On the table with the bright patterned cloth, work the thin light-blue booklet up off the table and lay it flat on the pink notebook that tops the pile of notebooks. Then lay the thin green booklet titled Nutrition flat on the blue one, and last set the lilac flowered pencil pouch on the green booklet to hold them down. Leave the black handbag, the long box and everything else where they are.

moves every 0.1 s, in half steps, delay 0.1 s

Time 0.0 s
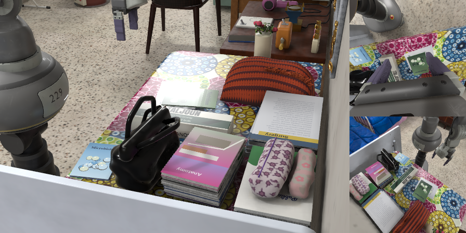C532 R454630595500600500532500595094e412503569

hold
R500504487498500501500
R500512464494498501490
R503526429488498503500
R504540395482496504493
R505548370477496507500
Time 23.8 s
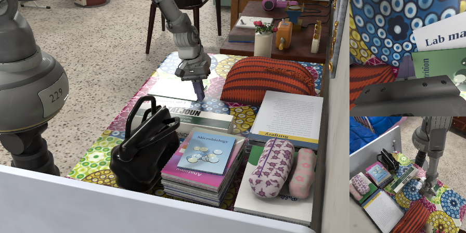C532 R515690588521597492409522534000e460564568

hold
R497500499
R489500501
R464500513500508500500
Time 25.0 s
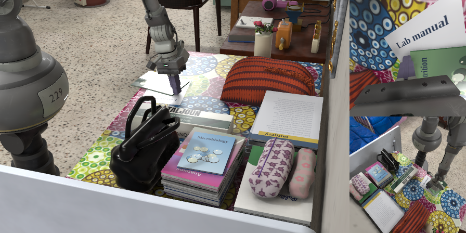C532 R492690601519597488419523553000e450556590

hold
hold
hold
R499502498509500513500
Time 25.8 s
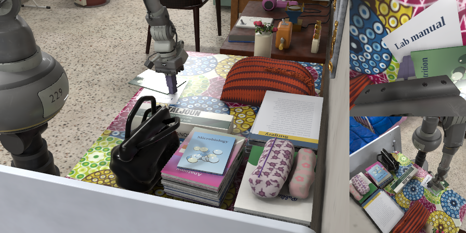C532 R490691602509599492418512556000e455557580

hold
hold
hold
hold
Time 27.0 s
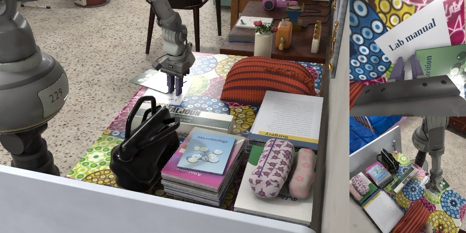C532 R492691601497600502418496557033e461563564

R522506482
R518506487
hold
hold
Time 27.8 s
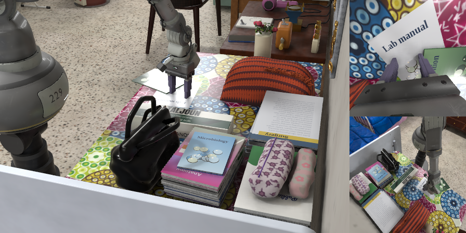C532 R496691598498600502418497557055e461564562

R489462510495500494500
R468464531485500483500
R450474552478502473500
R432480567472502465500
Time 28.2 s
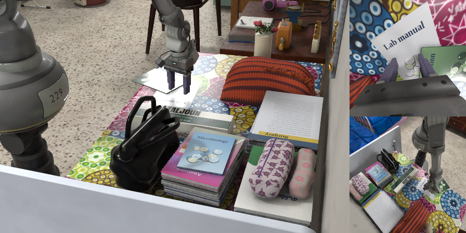C532 R495687599500600500418501557055e459559565

R425482575470504461495
R425482575469504460500
R423480575468504458490
R424480577467502456500
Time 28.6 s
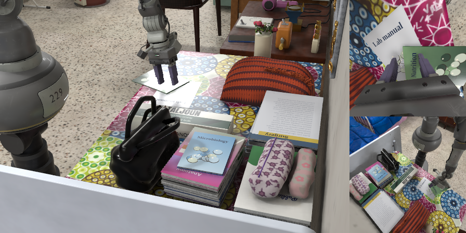C532 R484684609518597485421524556055e444551597

R424478577469502455500
R424478577469502455500
R423478575467504456500
R423484575467504456500e359560585
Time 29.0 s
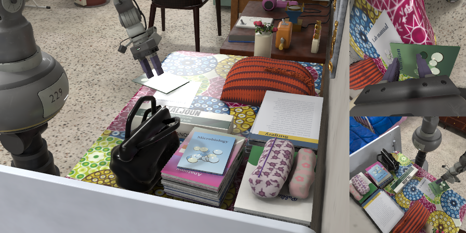C532 R472681621539587469430549552045e418553624

R424494573467504456500
R430510566467502456500
R435524559468502458500
R442534549470502461500
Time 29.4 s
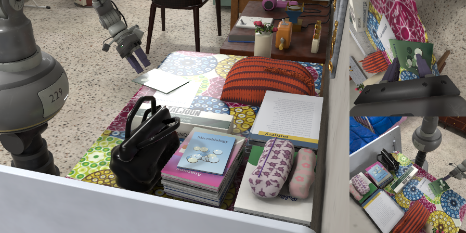C532 R461680632556570455445571543045e397563636

R451536540474502466500
R460532528480502472500
R474524519486502480500
R485514510
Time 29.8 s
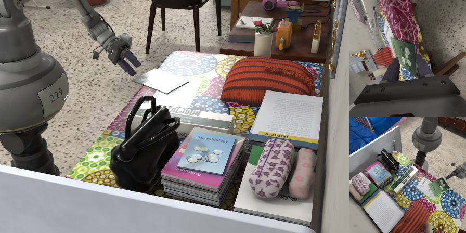C532 R453685639567551445460586532045e386581640

hold
hold
hold
hold
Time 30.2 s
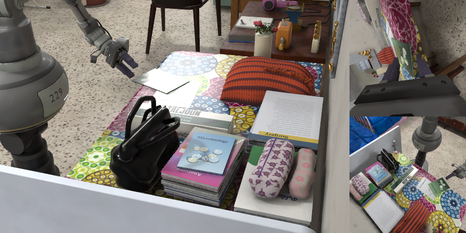C532 R451687640569546443465589529045e384587641

R506504495
R513508489
R526516481
R535522472
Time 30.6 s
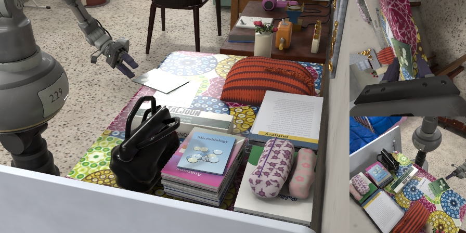C532 R452687640569546443465589529045e384587641

R541526466
R543524465500500500487
R533510473
R522494482500500500460
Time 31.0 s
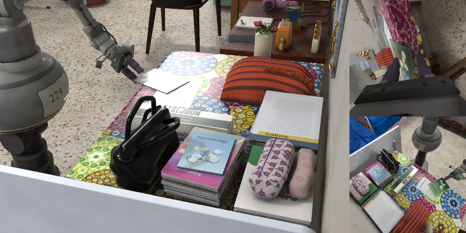C532 R457691635568546443465589529045e388590640

R509478491500500500460
R505470496500500500460
R501474497500500500478
hold
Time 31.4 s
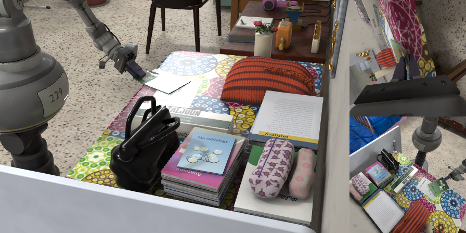C532 R460689633569545443465589529009e389588640

hold
hold
hold
hold
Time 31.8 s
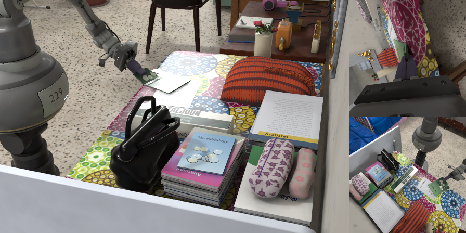C532 R460687633569545443466590529005e389587640

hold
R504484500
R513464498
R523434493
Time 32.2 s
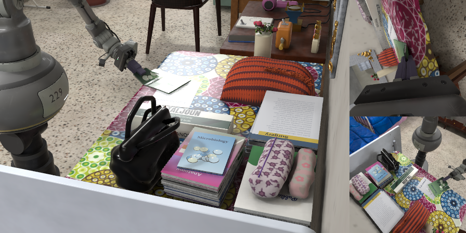C532 R460687633569545443466589529005e389586640

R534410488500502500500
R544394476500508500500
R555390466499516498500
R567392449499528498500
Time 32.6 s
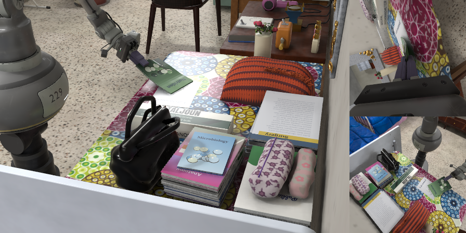C532 R465675631568546443465589529006e390575639

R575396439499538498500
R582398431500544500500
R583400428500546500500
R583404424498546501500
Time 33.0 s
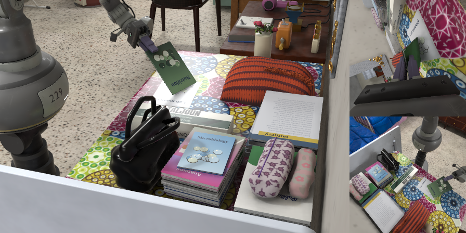C532 R475659623558546432470589535012e400564635

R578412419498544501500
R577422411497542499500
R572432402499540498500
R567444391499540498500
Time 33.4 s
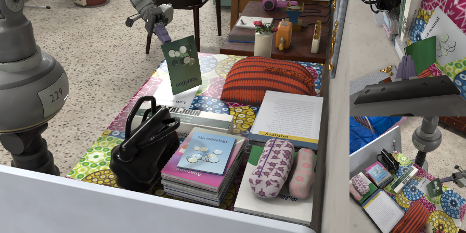C532 R488645611540546421479589541000e414558628

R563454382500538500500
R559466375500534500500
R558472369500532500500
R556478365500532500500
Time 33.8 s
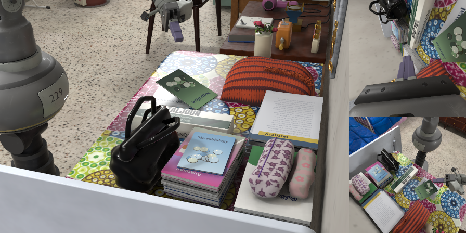C532 R498637594523546414488589544000e425556620

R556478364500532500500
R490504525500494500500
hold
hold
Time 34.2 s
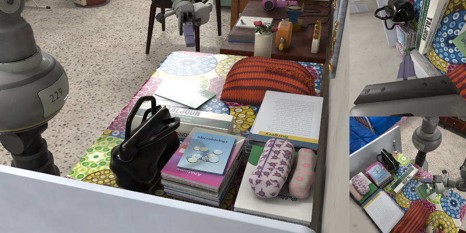C532 R507634575509546412495589545000e435556611

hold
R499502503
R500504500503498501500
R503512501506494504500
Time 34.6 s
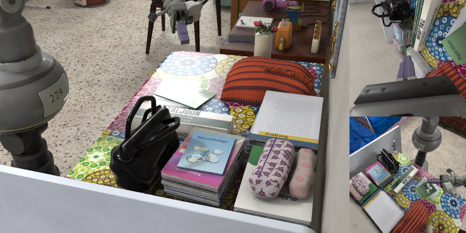C532 R502636587517546413491589545000e429556616

R513526494512488507500
R522546491522482514500
R529560490528476517500
R533570490534472519500
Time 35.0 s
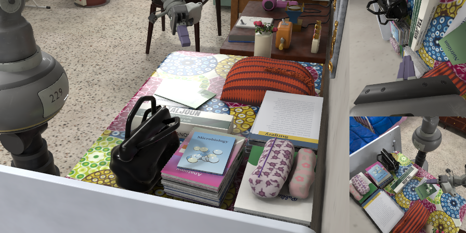C532 R503639586520551416486586549000e430554615

R536574487535470521500
R534574488537470520500
R534574488537470522500
R533574490537470522500
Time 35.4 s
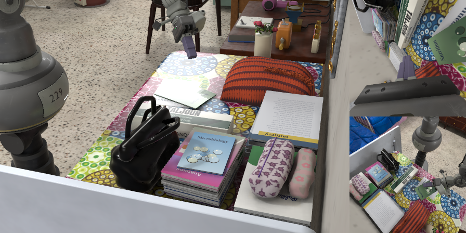C532 R508650585525566430469574559000e435552609

R533574490537468522500
R533574490537468522500
R533572490537468522500
R531572491537470522500
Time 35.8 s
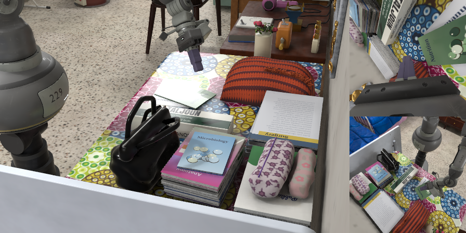C532 R514662583526581448451558565000e443552599

R531572491537470520500
R530576492536472518500
R528580493533474517500
R526582494530476516500
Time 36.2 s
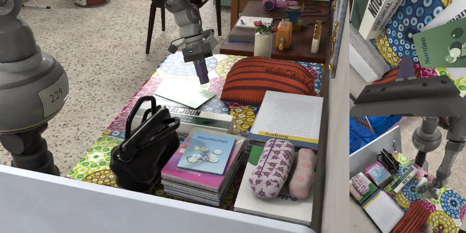C532 R518673582523592468435539565000e452555585

R522578496527480514500
R518562496520484510500
R513544498515490508500
R506524499509494505500
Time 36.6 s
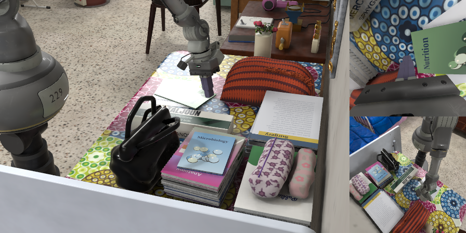C532 R522685581518597484425524561000e459564572

hold
hold
hold
R497510499
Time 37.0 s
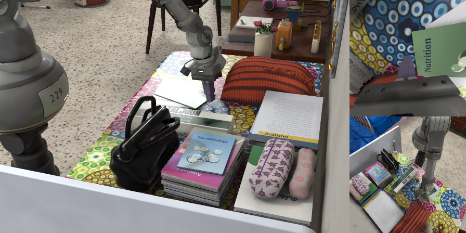C532 R523688581516598488423520560000e461568568

R496518500500502500500
R494518501501502502500
R490512507504502503500
R478504518504500505500
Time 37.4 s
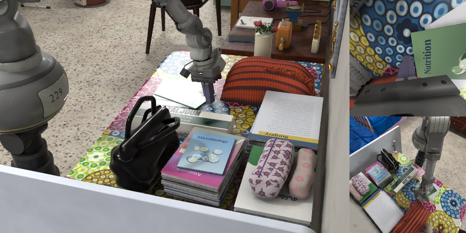C532 R522691581516598488423520560000e461569568

R463502529506500508500
R452500539507500510500
R452500539507500510500
R468500525506500508500
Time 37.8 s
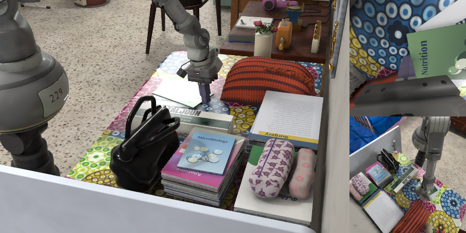C532 R518691584513599491422516561000e461568568

R486500512506500508500
R498496501505500506500
R499492498505500506500
R487492509
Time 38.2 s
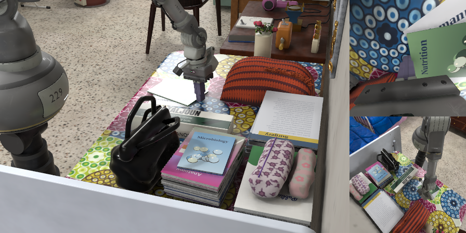C532 R514691587508599494422511562000e461568567

R471494523
R460498531
R453500536
R452498539
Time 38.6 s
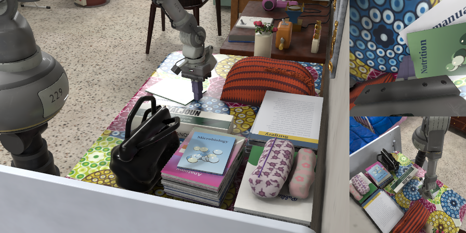C532 R511691590507600495422508562000e461566568

R455500535
R467498527
hold
hold
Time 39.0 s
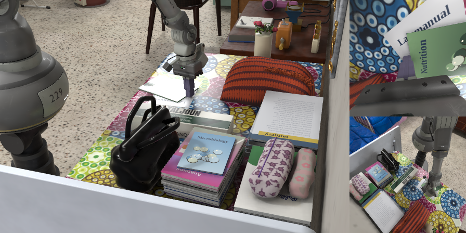C532 R505691595507600495422509562000e459563573

R496500502
hold
hold
hold
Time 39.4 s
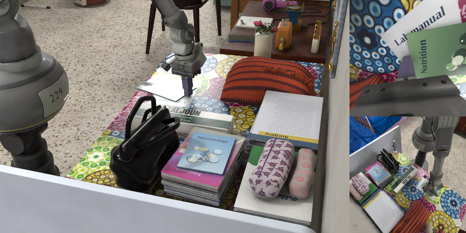C532 R504690596507600495422508562000e458562574

R500504500508500512500
R500506500517500521522
R501508497517500521500
R502506499513500514540
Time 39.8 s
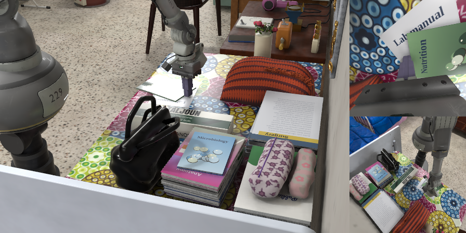C532 R503691596503600498421504562000e460564570

R495504504505500506540
R489504510503500501540
R485506510500500500533
R481506511
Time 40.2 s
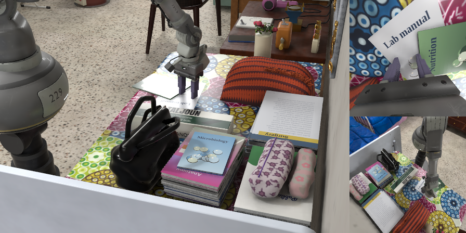C532 R503691597497600503422496562051e461566565

R480506514
R478506515500500500500
R484504512
hold
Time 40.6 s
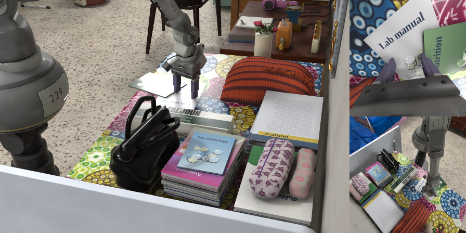C532 R501691598498600502422497562066e461565567

hold
R495504503
hold
hold
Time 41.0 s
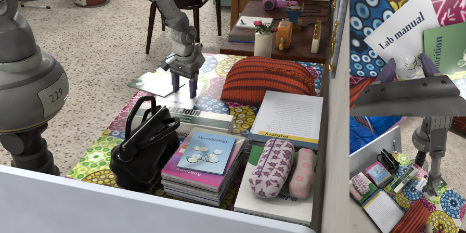C532 R500691599499600502422498562066e460564568

hold
R498496501
R498486501
R493472504500500500500
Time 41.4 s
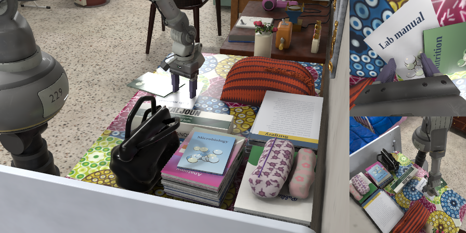C532 R500691599499600502422498562066e460564568

R487462509496500495500
R463464525488500484500
R441474543478498473492
R423480556472498465500
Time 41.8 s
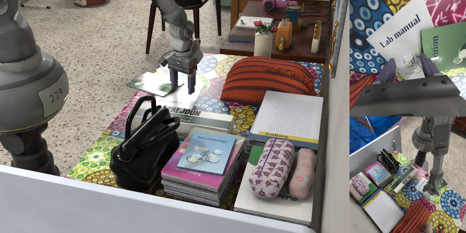C532 R498687600500600500422500562066e458559571

R414482560469498460500
R412482561469498460500
R413480563468498458500
R413480563468498458493
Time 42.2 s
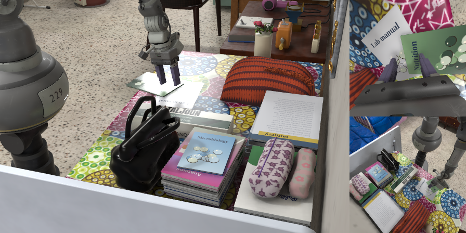C532 R486684609519597486423524560058e441551601

R414478565467498456487
R412478566467498456500
R412478566467498456500
R413484563467498456500
